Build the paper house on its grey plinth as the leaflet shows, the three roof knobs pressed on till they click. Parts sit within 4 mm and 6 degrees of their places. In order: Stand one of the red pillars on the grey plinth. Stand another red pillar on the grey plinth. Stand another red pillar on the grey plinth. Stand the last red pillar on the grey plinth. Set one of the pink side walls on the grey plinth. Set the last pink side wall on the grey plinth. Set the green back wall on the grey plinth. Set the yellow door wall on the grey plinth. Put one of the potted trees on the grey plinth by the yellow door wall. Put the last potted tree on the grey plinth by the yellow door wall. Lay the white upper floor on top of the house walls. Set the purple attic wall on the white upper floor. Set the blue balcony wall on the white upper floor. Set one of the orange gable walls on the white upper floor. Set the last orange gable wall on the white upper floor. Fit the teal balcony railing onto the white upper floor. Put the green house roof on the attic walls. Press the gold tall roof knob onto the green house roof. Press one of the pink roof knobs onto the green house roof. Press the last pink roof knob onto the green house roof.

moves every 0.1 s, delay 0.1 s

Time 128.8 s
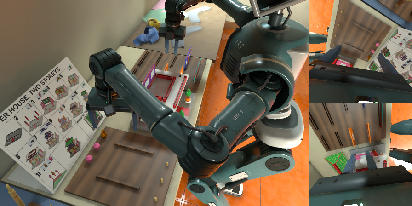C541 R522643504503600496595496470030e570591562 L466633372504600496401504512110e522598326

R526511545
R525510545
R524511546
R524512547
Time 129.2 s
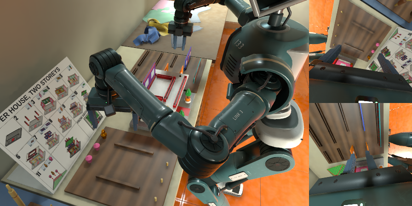C541 R533647523503600496595495470030e591597570 L466633372504600496401504512110e522598326

R526512546
R524514541
R519520530
R513524519
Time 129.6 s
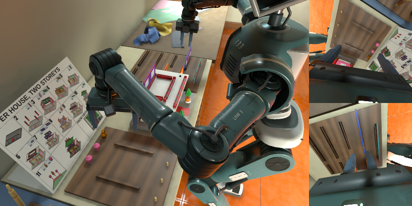C541 R543653542504600496595495470030e611602572 L466633372504600496401504512110e522598326

R507523509
R502519503
R500513501
R500507500
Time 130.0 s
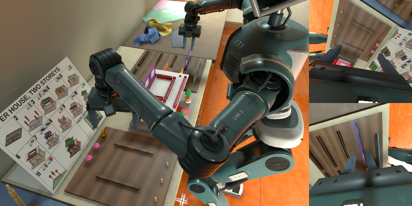C541 R547662547504600496595495470030e616604572 L466633372504600496401504512110e522598326

R501504499
hold
hold
hold
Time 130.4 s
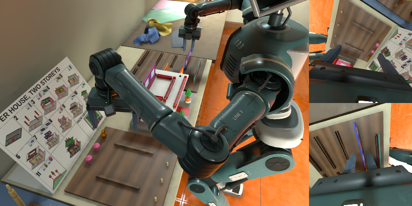C541 R547664547504600496595495470030e616605572 L466633372504600496401504512110e522598326

R501503502
R502507505500500500489
R502514506
R502518506
R501517503
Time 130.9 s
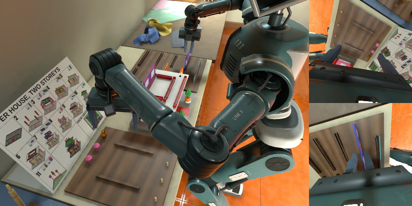C541 R548667549504600496595495470019e617605572 L466633372504600496401504512110e522598326

R500513500
R500507499
hold
hold
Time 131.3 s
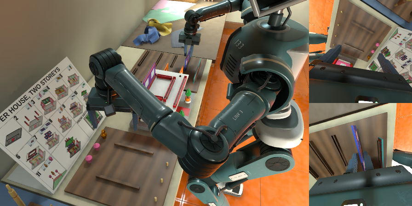C541 R548673549504600496595495470019e617606572 L466633372504600496401504512110e522598326

R500500500500500500481
hold
hold
hold
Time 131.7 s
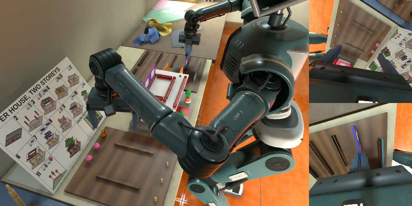C541 R548673549504600496595495470004e617606572 L466633372504600496401504512110e522598326

R500500500
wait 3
R500493500
R500485500
R499470496
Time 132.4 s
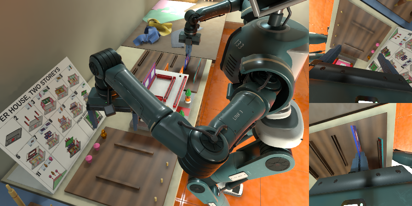C541 R548672549504600496595495470003e617606572 L466633372504600496401504512110e522598326

R498459489501500501500
R495456477501500503500
R492459465502500504500e484489501
R490465458502500504500e474484501
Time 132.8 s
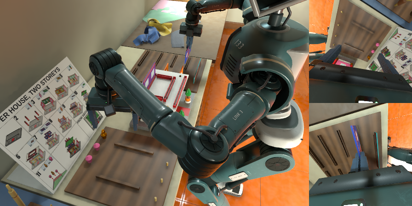C541 R547657544501600497595498470003e617604572 L466633372504600496401504512110e522598326

R488471454502500505500e468484501
R487476451502500506500
R486480448502500506500
R484484447502500506500
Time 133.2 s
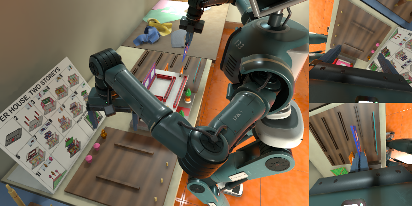C541 R542644525494600501595506470003e604597572 L466633372504600496401504512110e522598326

R483487447503500506500
R484489447503500507500e443476479
R484490447502500507500e445474472
R484491446502500507500
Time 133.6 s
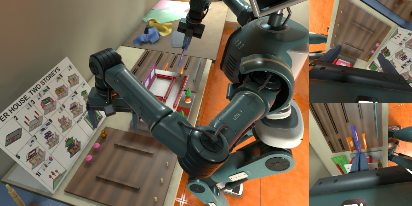C541 R536638503485599506594516471003e580589566 L466633372504600496401504512110e522598326

R483491445502500506500
R484490446502499507500
R486489447502499507500
R487491447503499507500e464479446
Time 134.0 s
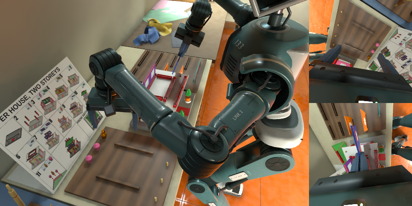C541 R529635480476597509592526472003e557579549 L466633372504600496401504512110e522598326

R487494446503500507500e469481442
R487500449502500506500e474488445
R489505456501499505500
R493512472501499503500
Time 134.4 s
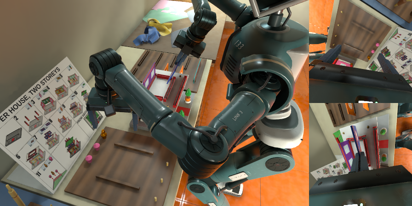C541 R523633458467593514589536473003e543572525 L466633372504600496401504512110e522598326

R498517487
R500515497500500501500
R501510500
R500505500
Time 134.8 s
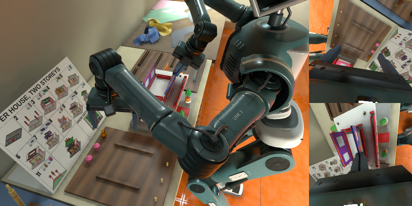C541 R522638450464592514588539474003e539573516 L466633372504600496401504512110e522598326

R500503500
hold
hold
hold
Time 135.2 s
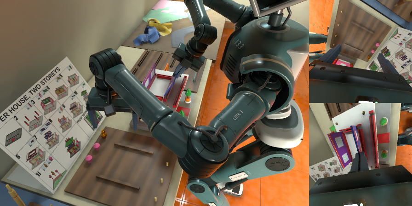C541 R522640450463592514588539474003e538574516 L466633372504600496401504512110e522598326

R501502500
R501504500
R501507500
R500508501
R501506500499499499500
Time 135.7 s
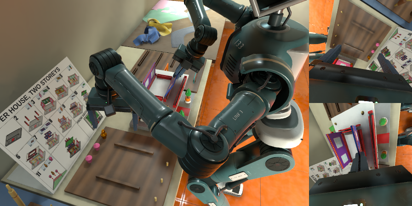C541 R522642450463592514588539474003e538574516 L466633372504600496401504512110e522598326

R501503500499500497500
R498502500498500490500
R494499500496501485500
R492500501494501482500
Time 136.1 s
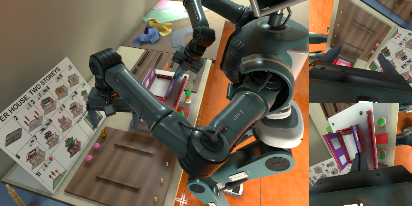C541 R522643450468594512590534474003e538576517 L466633372504600496401504512110e522598326

R490500501494501482500
R491500500495500483500
R492501499495500486500
R495504501495501491500
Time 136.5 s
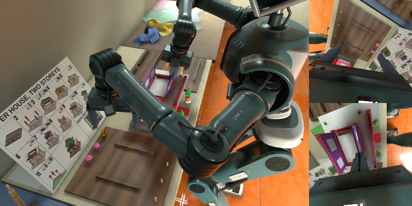C541 R518642450494600505595507471003e537583521 L466633372504600496401504512110e522598326

R497506503495501495500
R499507504495500498500
R500505504496500499500
R500503503
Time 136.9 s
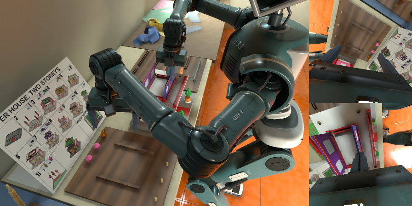C541 R517644451503600497595496470003e537587524 L466633372504600496401504512110e522598326

hold
hold
R500501500500500500514
R500501500500500500506
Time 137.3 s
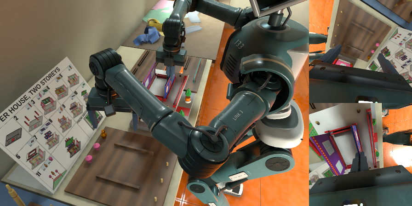C541 R517644452504600496595495470003e537588526 L466633372504600496401504512110e522598326

R500501500
hold
hold
hold
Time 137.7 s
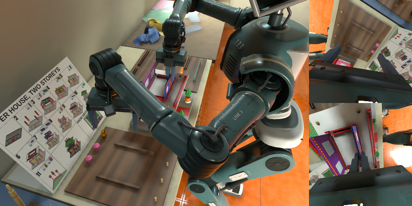C541 R517644452504600496595495470007e537588526 L466633372504600496401504512110e522598326

R500496500500500500523
R500490499
R499479500
R499467502
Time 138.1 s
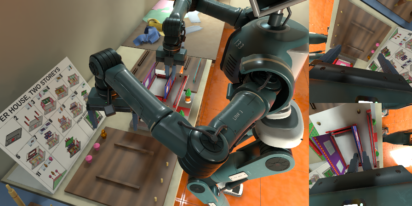C541 R517642452504600496595495470018e537587526 L466633372504600496401504512110e522598326

R499466511
R500479524
R500497537
R499512546
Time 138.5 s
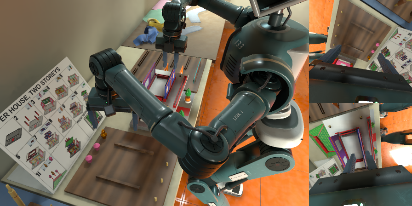C541 R517631457504600496595495470030e540582529 L466633372504600496401504512110e522598326

R498520550
R498523551
R498524550e527514535
R498524549
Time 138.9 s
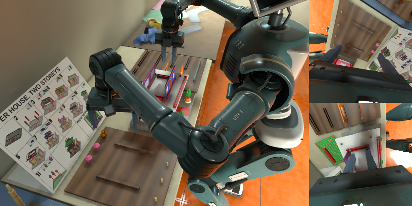C541 R516637477504600496595495470030e549589545 L466633372504600496401504512110e522598326

R499525548
R498527549
R498529548
R498531544
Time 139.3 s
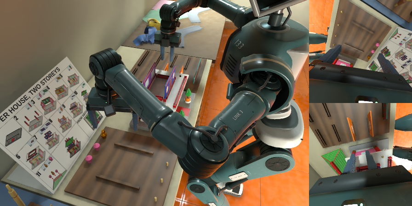C541 R515648497504600496595495470030e561595557 L466633372504600496401504512110e522598326

R499530533
R500525519
R501518507
R500512502
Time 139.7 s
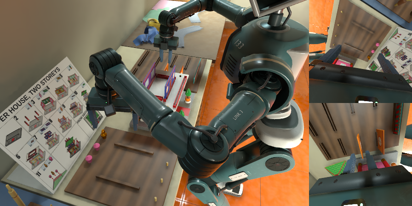C541 R515660512504600496595495470030e569602563 L466633372504600496401504512110e522598326

R500507501
R501504501
R501502500
hold
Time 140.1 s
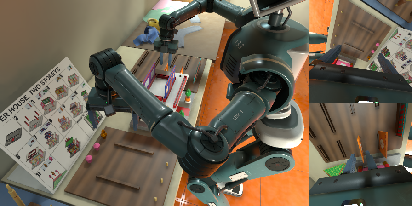C541 R515664512504600496595495470030e570603563 L466633372504600496401504512110e522598326

hold
hold
R501505501
R501510501500500500489
R501516500
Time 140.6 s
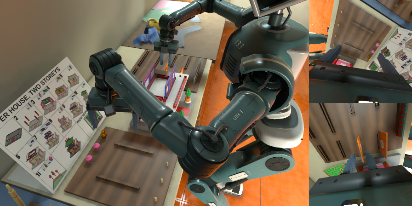C541 R515665512504600496595495470030e570604563 L466633372504600496401504512110e522598326

R500519499
R500517500e498503499
R500511501
R500504501
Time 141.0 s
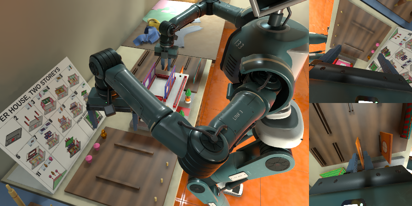C541 R516672512504600496595495470019e569606563 L466633372504600496401504512110e522598326

hold
hold
R500500500500500500481
hold
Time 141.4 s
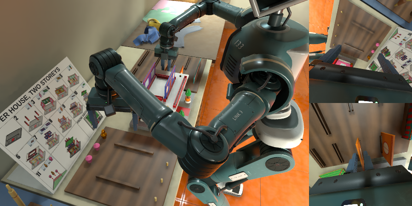C541 R516673513504600496595495470019e569606563 L466633372504600496401504512110e522598326

hold
hold
hold
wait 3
R500493500
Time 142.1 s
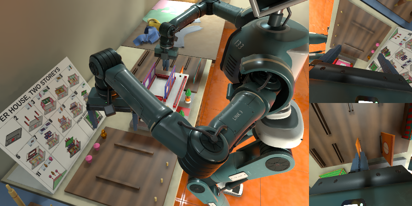C541 R516673513504600496595495470003e569606563 L466633372504600496401504512110e522598326

R500484499
R499469497500499500500
R498456494500497500500
R496449489501493502500
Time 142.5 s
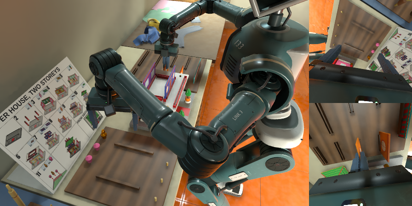C541 R516667512504600496595495471003e570604563 L466633372504600496401504512110e522598326

R495449484502489503500
R495454480502486504500
R495461478501483504500
R495470476501482504500
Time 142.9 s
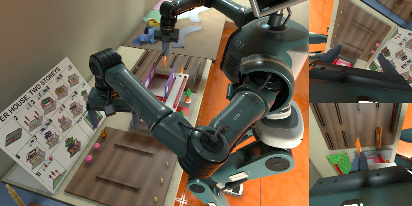C541 R514646506500600498599500485003e566595561 L466633372504600496401504512110e522598326

R494476474501481505500e487485488
R494481473501481506500
R495485473500482506500
R495487474500482505500
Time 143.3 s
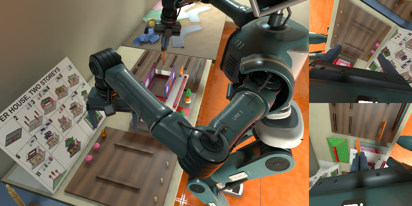C541 R512635496493600499599507512003e561589556 L466633372504600496401504512110e522598326

R495487474500481505500
R496486473499481506500
R497487473498481506500
R496487473498481505500
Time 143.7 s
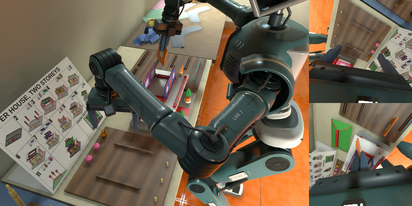C541 R510629486486599496591515538003e556587551 L466633372504600496401504512110e522598326

R495487473498482505500
R495486472498482505500
R496486472497481505500
R496487472497481505500
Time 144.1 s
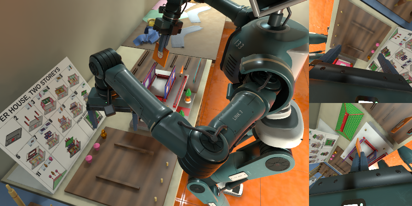C541 R508624475480597489576522561003e552586547 L466633372504600496401504512110e522598326

R497489471497481505500
R496489470496481504500e490498487
R496491471496481504500
R496493472496482504500
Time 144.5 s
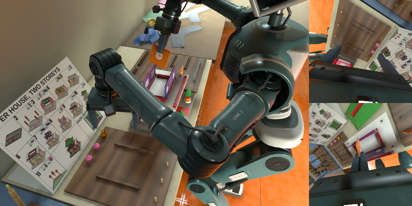C541 R506619464479595478555530578003e548585542 L466633372504600496401504512110e522598326

R497496472496482504500
R497500476496484503500
R497506480496487502500
R498513488497492501500
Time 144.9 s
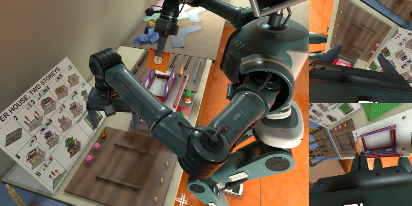C541 R504617453481593468531537588003e543588537 L466633372504600496401504512110e522598326

R499517495
R500515499500499500500
R499509500
R499505501
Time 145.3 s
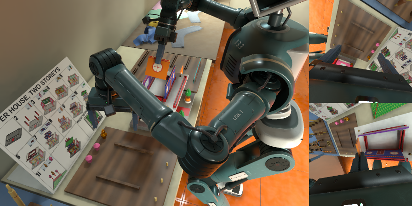C541 R504623450482592464524539589003e542592536 L466633372504600496401504512110e522598326

R499503501
hold
hold
hold
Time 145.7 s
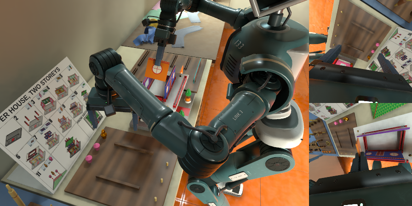C541 R503625450483592464524539589003e542593536 L466633372504600496401504512110e522598326

R500503501
R499505502500500501500
R499508502
R500508500
R502506499
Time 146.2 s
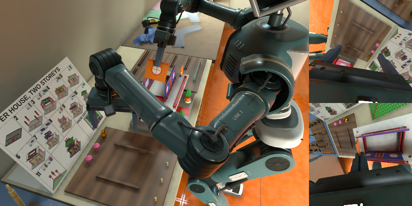C541 R503627451482592464524539589003e542594537 L466633372504600496401504512110e522598326

R504504499
R502507499499500497500
R499513497498500494500
R496519495496500494500
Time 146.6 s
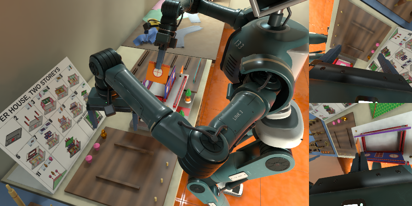C541 R504629450483592464524539589003e542596537 L466633372504600496401504512110e522598326

R495522494495500496500
R495521496495500498500
R495517497496500500500
R497512498497500501500
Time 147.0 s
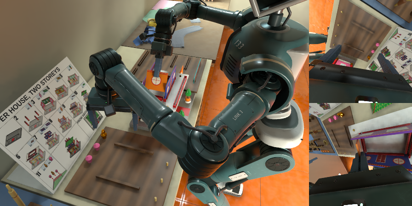C541 R502638448489590458527543586003e541603537 L466633372504600496401504512110e522598326

R500507499
hold
R500501500
R500501500
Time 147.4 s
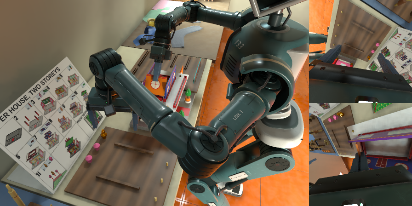C541 R502641447488589456526546585003e542605537 L466633372504600496401504512110e522598326

hold
hold
R500502500
R500505499
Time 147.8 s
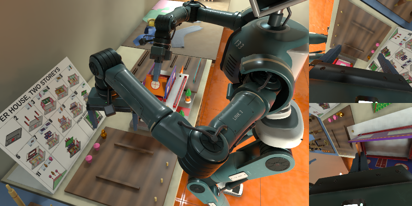C541 R502642447488589456526546585003e542606537 L466633372504600496401504512110e522598326

R500507499
R501507500
R501504502
R501502503
